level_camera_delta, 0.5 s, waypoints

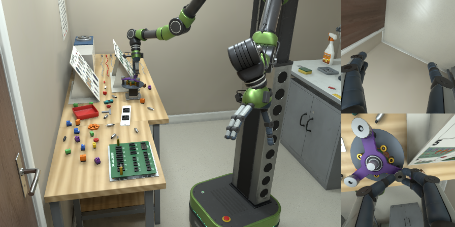R -216 704 2071, -2 100 7, -20 -7 98, 11, tips 0 -13 144, 12 16 147, -12 13 145. L 233 472 827, -15 88 -46, 87 33 35, 126, tips 0 75 145, 12 -74 147, -12 -74 147. Base. Camera 1654, 0 43 90, 100 -1 0

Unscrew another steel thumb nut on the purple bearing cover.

R500500500500443499489t500510496i500486495m500491497 L500500500500500500500 B500500500
